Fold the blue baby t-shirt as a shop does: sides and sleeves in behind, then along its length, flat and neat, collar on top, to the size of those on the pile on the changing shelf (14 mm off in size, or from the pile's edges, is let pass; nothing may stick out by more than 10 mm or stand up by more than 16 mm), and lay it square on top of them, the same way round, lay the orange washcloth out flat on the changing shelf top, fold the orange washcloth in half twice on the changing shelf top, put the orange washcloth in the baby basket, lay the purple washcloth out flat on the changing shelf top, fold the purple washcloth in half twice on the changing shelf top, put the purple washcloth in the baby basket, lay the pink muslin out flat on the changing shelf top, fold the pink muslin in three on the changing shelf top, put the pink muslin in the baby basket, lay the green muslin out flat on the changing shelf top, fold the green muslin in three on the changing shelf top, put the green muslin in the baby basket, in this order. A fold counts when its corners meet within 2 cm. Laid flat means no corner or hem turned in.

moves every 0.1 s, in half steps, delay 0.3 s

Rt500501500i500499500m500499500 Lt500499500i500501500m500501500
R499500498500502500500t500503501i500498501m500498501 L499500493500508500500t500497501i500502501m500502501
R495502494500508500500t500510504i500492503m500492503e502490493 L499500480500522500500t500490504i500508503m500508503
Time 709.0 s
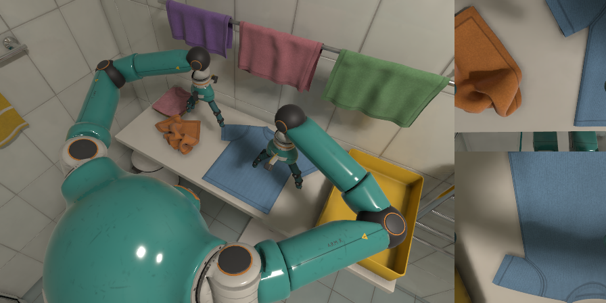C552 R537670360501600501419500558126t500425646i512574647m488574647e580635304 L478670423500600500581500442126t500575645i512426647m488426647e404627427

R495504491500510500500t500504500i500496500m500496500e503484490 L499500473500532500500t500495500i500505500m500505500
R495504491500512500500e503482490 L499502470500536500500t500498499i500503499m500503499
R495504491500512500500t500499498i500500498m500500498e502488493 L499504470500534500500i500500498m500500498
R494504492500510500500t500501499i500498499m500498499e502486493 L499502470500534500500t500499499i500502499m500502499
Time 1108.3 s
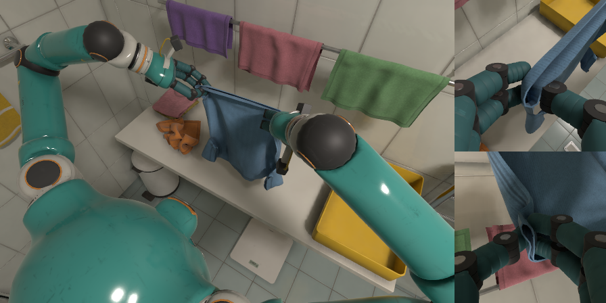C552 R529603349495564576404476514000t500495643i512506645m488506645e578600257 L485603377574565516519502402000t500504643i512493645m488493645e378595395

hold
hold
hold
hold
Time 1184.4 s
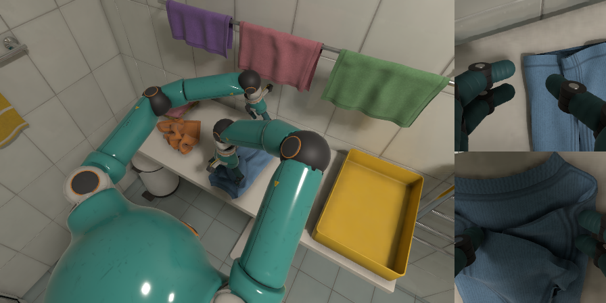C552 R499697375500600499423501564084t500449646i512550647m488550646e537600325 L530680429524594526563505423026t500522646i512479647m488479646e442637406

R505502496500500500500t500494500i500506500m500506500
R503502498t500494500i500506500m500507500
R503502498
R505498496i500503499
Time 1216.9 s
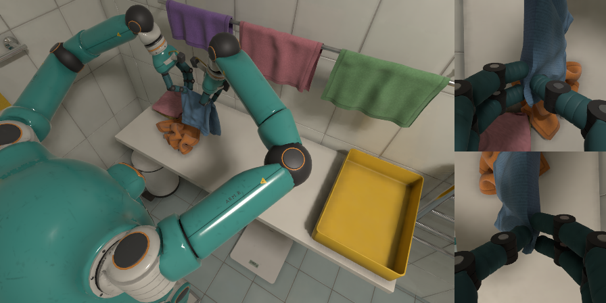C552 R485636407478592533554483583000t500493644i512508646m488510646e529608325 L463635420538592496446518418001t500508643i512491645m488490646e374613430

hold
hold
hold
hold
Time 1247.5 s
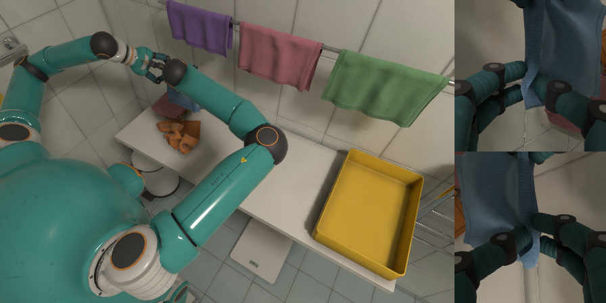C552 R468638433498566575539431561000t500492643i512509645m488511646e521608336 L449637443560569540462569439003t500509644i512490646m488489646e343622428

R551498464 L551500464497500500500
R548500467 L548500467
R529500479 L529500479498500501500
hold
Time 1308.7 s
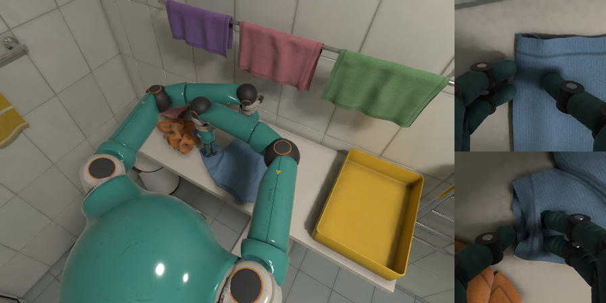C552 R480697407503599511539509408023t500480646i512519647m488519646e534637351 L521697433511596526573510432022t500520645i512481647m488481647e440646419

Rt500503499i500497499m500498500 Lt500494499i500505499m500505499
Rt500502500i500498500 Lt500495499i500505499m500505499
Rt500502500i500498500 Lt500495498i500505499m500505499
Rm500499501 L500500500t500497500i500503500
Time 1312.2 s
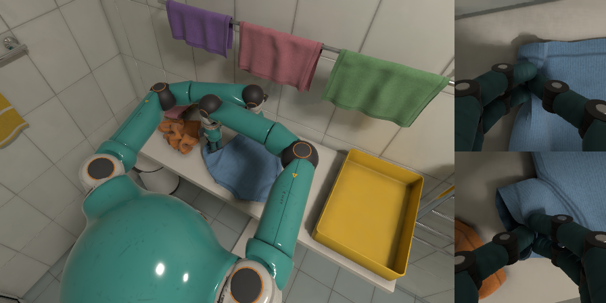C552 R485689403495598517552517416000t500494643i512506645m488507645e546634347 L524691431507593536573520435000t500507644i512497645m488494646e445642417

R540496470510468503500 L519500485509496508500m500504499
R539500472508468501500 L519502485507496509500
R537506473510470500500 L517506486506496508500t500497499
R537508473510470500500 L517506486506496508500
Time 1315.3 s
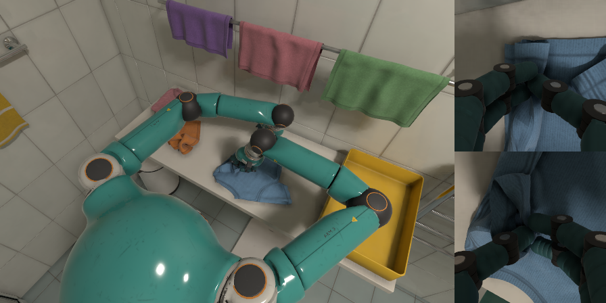C552 R511691381481594527596524484000t500494643i512507645m488507645e579639319 L536694421492588547574537444000t500507645i512497646m488494647e465642406

R506506498489498486500t500493501i500507501m500507501 L500498500493500491500t500507500i500492500m500492500
R515506493487498487500 L502500499490500487500t500503500i500496500m500496500
R523508490487498487500t500494500i500506500m500506500 L505500496489500486500t500505500i500494500m500494500
R530506489488498489500t500497500i500503500m500503500 L508500497489498486500
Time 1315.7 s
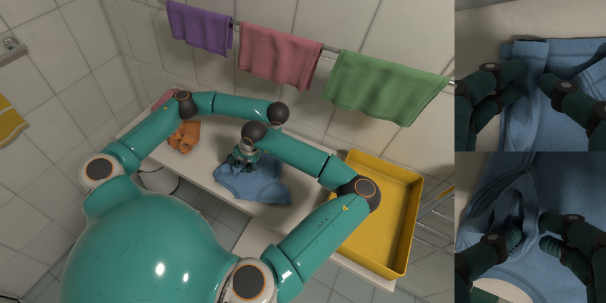C552 R511692381490598519598513483016t500483645i512516646m488516646e575637324 L536694421497590544576531443014t500517646i512486647m488485647e463642408

R530504489491496489500t500497500i500503500m500503500 L508498494490500487500t500503500i500497500
R528502488493496491500t500497500i500503500m500503500 L506500495493500488500
R528502488494498489500t500498500 L506500495493500488500
R528502488494498489500t500498500i500502500m500502500 L506500495494500489500i500499500m500499500
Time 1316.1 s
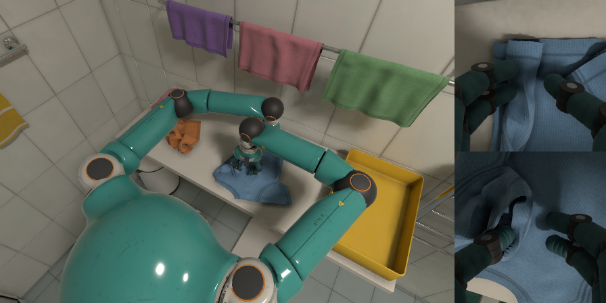C552 R517694379499600509599502484028t500477646i512522647m488522647e574636325 L537694420507593536579517441025t500521646i512480646m488480647e458644411

R528500488494496489500 L508498494494500489500
R526498487494496492500t500498500i500502500m500502500 L509496493493500491500t500501500i500499500m500499500
R524494486496494495500 L511492491495500494500
R522488485499494498500t500498500i500502500m500502500 L510486490i500499500m500499500
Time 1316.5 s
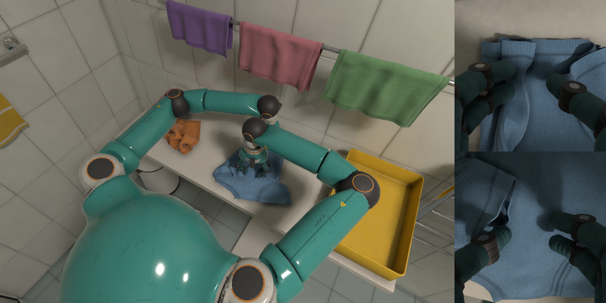C552 R522694376506600505599495486032t500475646i512524647m488524647e574635324 L538694419514594532580509440027t500523646i512479647m488479647e456645412

R520478487499492498500e513478477 L512476486
R517466486499492498500t500498500i500502500m500502500e509474480 L510468484t500501500i500499500
R516458488500492500500 L511460481
R516460488500494500500 L509464480
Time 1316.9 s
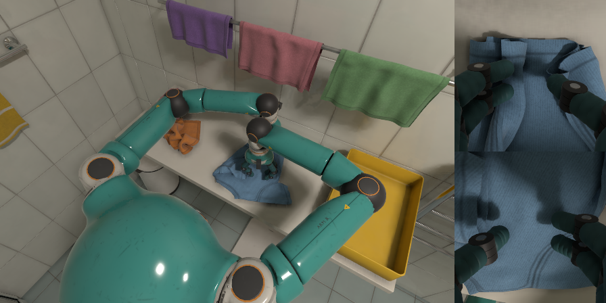C552 R528692373509600502599491491037t500472646i512526647m488526647e577632320 L541691417518594529580503440029t500523646i512478647m488478647e457644412

R509470493500496500500 L507470487
R502490496
hold
hold
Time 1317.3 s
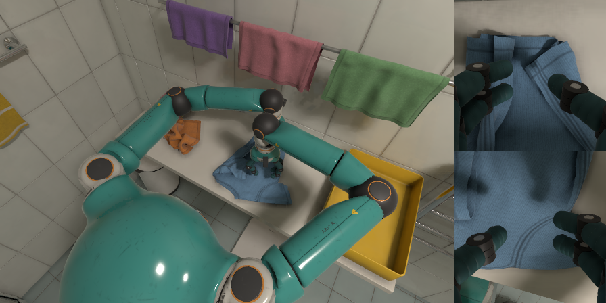C552 R531683370510599503599490496040t500471646i512528647m488528647e578628316 L543683413518594529580503440030t500524646i512477647m488477647e459640410

R525510483498494504500
R551520464498486507500
R558524461497484510500
R548524467497484510500 L502500499
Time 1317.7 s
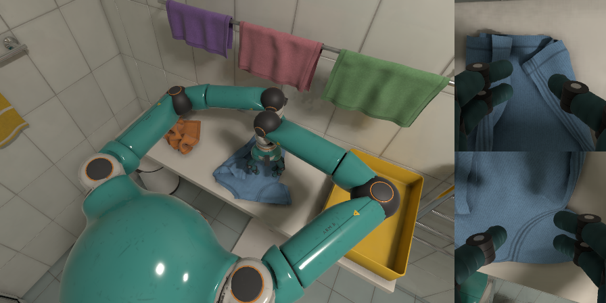C552 R532683369509600502600491497040t500471646i512528647m488528647e580628314 L543683413518594529580503440030t500524646i512477647m488477647e459640410

R538522474
R533520477498494501500
R526520482
R520520487500496500500
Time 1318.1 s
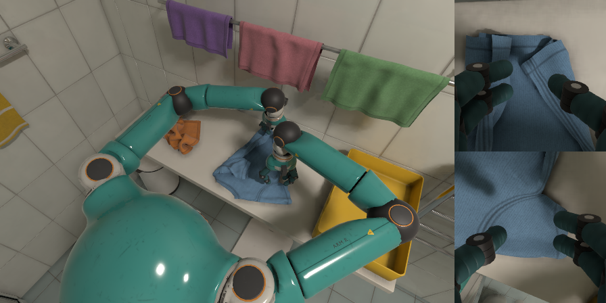C552 R543688361502600501600498508040t500471646i512528647m488528647e587633301 L543683413518594529580503440030t500524646i512477647m488477647e459640410

R511512491
R503504498
hold
hold
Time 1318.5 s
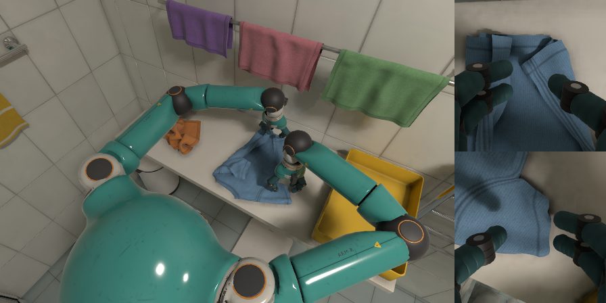C552 R547692358502600500599498511040t500471646i512528647m488528647e588634297 L543683413518594529580503440030t500524646i512477647m488477647e459640410

R503504495t500504500i500496500m500496500e499490496
R508508491t500504499i500497499m500496499e503496488
R508508491t500504500i500497500
R505510493t500502500i500499500
R502512499t500506498i500496499m500496499
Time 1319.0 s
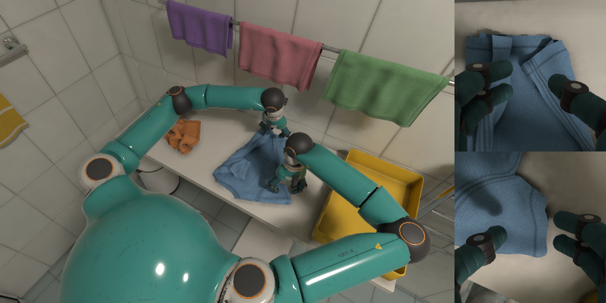C552 R548693357502600500599498511037t500473646i512526647m488526647e589634295 L543683413518594529580503440030t500524646i512477647m488477647e459640410

R500516500t500503500i500497500m500498500
R499518498t500503500i500498500
R499518498t500506498i500495499m500496499
R500510500t500501500i500499500m500499500
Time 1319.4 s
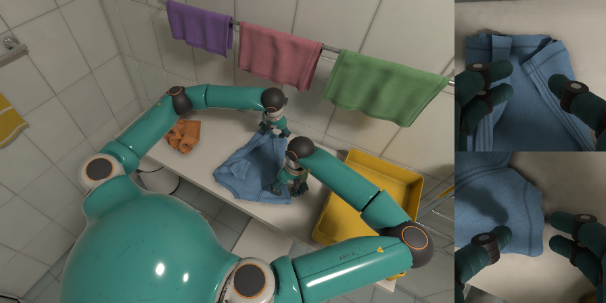C552 R549695356502600500599498511028t500478645i512523646m488523646e589635294 L543683413518594529580503440030t500524646i512477647m488477647e459640410

Rt500504499i500496499m500496499
Rt500507498i500494498m500494499
Rt500508498
Rt500504499i500496499
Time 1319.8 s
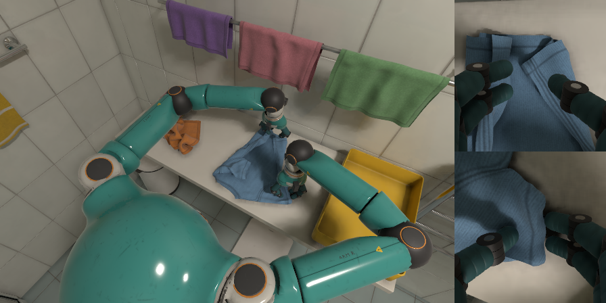C552 R549698356502600500599498511022t500481644i512520646m488520646e589636294 L543683413518594529580503440030t500524646i512477647m488477647e459640410

Rt500500501i500499501m500499500
Rt500498502m500501501
Rt500497501i500501501
Rt500498501i500501501
Rt500498502
Rt500497502i500502501m500501501
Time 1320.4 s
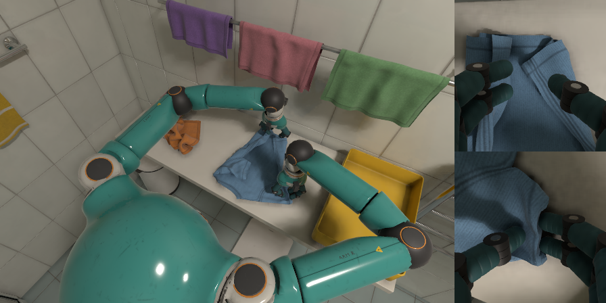C552 R549698356502600500599498511012t500486644i512515645m488516646e589636294 L543683413518594529580503440030t500524646i512477647m488477647e459640410

R497502500t500495502
hold
R496502501t500498501
R494502499t500503499i500497499m500497499
Rt500508498i500493498m500493498
R497502500t500511496i500491497m500491497
R497502500i500492497m500492497
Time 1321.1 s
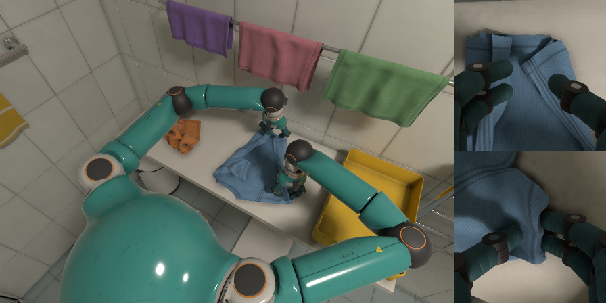C552 R549698356502600500599498511015t500485645i512517646m488517647e589636294 L543683413518594529580503440030t500524646i512477647m488477647e459640410

Rt500506497i500494498m500494498
R497500500t500504499
R497500500i500496499m500496499
R497500500t500505498i500496499
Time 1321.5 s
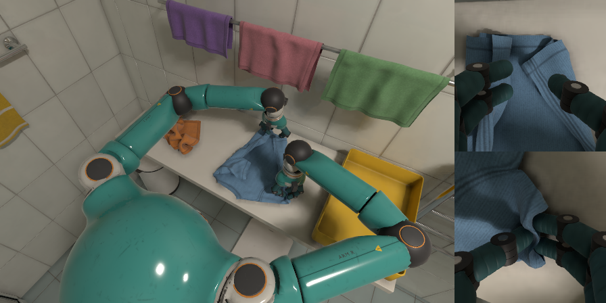C552 R548698356502600500599498511000t500494642i512509644m488510644e589636295 L543683413518594529580503440030t500524646i512477647m488477647e459640410

R497500500t500505498i500495499m500496499
Rm500495499
hold
Rt500506497i500495498
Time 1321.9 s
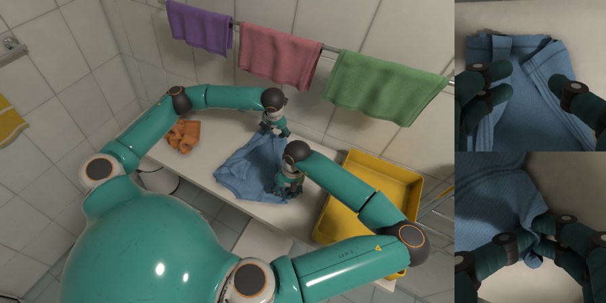C552 R547698356502600500599498511000t500495642i512509644m488509644e589636295 L543683413518594529580503440030t500524646i512477647m488477647e459640410

Ri500494498m500495498
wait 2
R497490502499502498500
R495480504497504500500
R494476505497504500500
R492480503496504498500
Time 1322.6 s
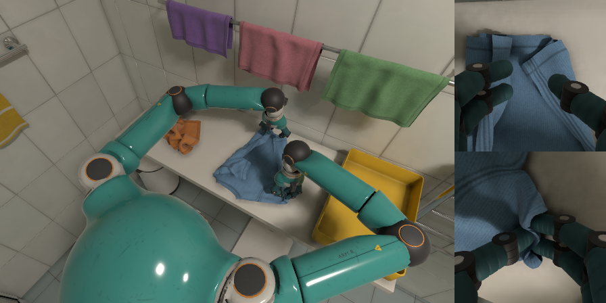C552 R547698356503600500599497511000t500495642i512508645m488508645e589636296 L543683413518594529580503440030t500524646i512477647m488477647e459640410

R489482506498506497500
R489482509501508494500
R487484510501510492500
R485486510499510493500
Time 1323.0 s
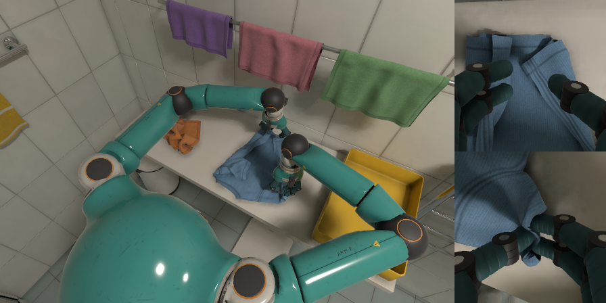C552 R545693357504600498600496507000t500495642i512508645m488508645e588634299 L543683413518594529580503440030t500524646i512477647m488477647e459640410

R483488511499512493500
R483488511499510493500
R491492507
R495498504500502500500
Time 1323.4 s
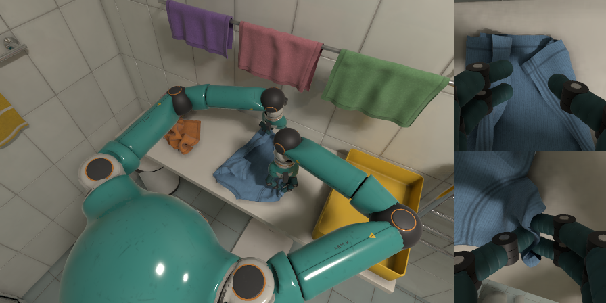C552 R543690359508600498600492501000t500495642i512508645m488508645e586632303 L543683413518594529580503440030t500524646i512477647m488477647e459640410

R500500500
hold
hold
hold
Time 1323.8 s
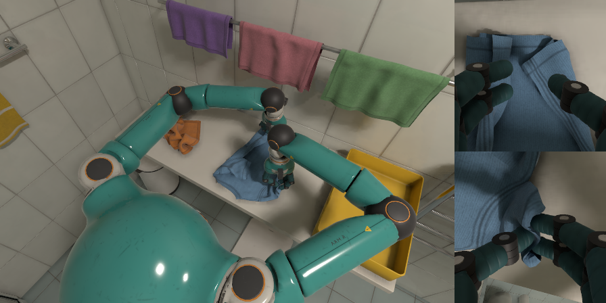C552 R541689360511599497599489497000t500495642i512508645m488508645e584631306 L543683413518594529580503440030t500524646i512477647m488477647e459640410

R485494510502512496500
R471490521504522492500
R462488526505526491500e472480545
R463490524504528492500
R466492525504528492500
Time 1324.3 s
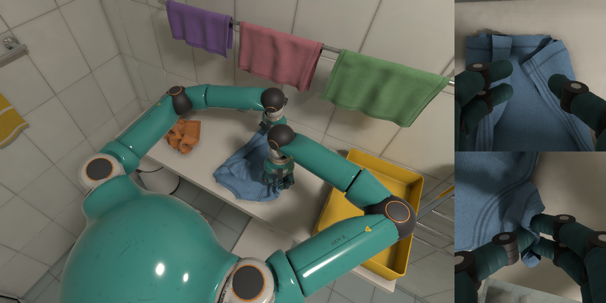C552 R539688361512599498599488491000t500495642i512508645m488508645e582630310 L543683413518594529580503440030t500524646i512477647m488477647e459640410

R466498525504526492500
R464498526507528492500t500507498
R463500524508530494500
R465500523506528495500m500495498
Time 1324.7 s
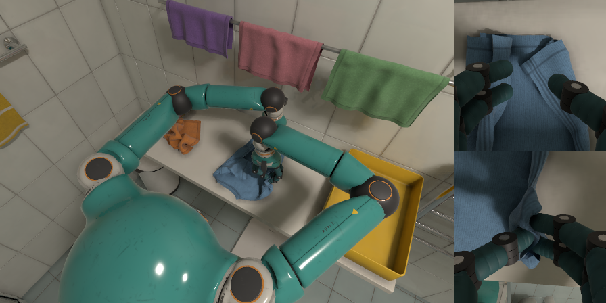C552 R533686366518598498595482473000t500495642i512508645m488508645e577628318 L543683413518594529580503440030t500524646i512477647m488477647e459640410

R466502525506528495500t500507497i500493498m500494498
R464502526508530494500m500493498
R466504525508530494500
R467504523506526495500
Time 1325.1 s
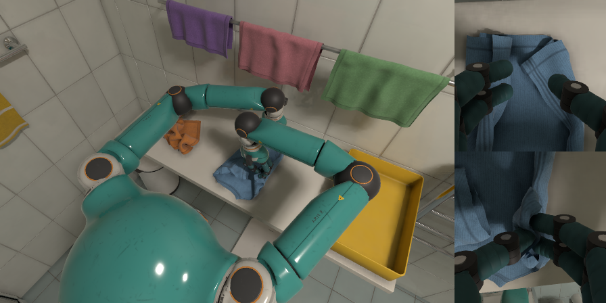C552 R525686372522598498586480453000t500495643i512508645m488508645e570627327 L543683413518594529580503440030t500524646i512477647m488477647e459640410

R469504525506524495500t500508496i500493497m500493497
R470506524506522495500
R471510521505522496500
R471512521505522496500
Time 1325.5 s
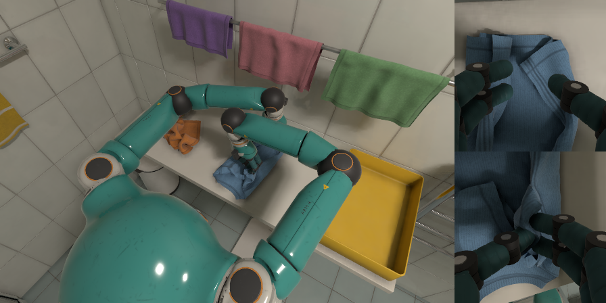C552 R518687377526597498573479435000t500495643i512508646m488508645e562626334 L543683413518594529580503440030t500524646i512477647m488477647e459640410

R472510520505520496500
R482506512503512498500
hold
hold
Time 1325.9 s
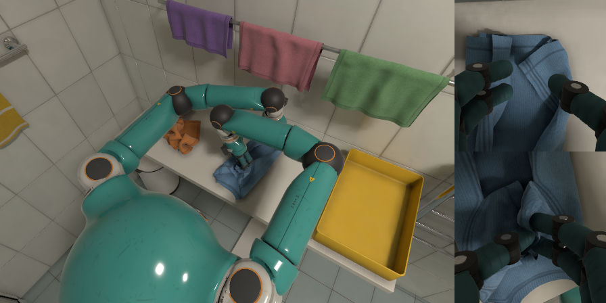C552 R512688382529596497560480423000t500495643i512508646m488508645e554627340 L543683413518594529580503440030t500524646i512477647m488477647e459640410

hold
hold
hold
hold
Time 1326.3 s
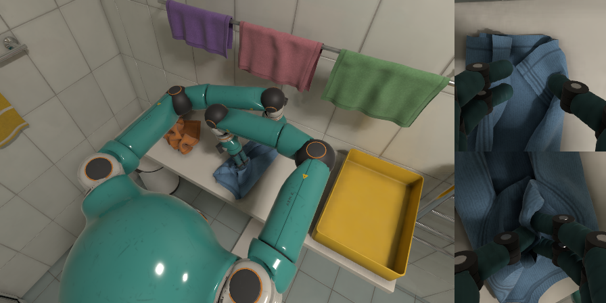C552 R509689384530595497556480419000t500495643i512508645m488508645e552627342 L543683413518594529580503440030t500524646i512477647m488477647e459640410

R502500499502500506500t500507497 L495500507499506498500
R504500499504500512500t500501499i500498499m500498499 L490498513498514497500
R504502499506500513500t500492502i500504501m500504501 L488498517498516497500
R503502500506502513500t500490502i500506501m500506501 L488498517499516498500
R502502499504502515500t500486502i500511501m500511501 L488500517498516497500
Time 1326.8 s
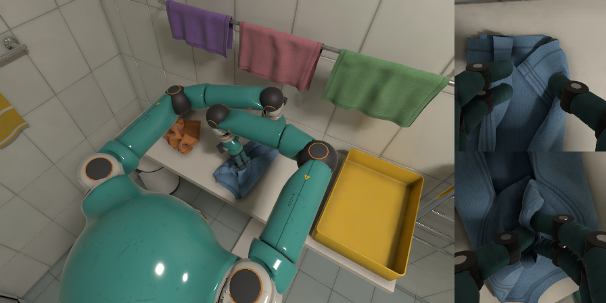C552 R510689384526597499557484419000t500495643i512508646m488508645e554628341 L542683414520594527577502436030t500524646i512477647m488477647e457640412

R500502500505500516500t500494501i500505501m500505501 L487500518498516497500
R497506505507500518500t500493500i500507500m500507500 L482500519498520497500
R492506512507500518500t500496500m500504500e517508489 L482500522496522495500
R485506517505500519500t500494500i500506500m500506500 L480500523498522494500
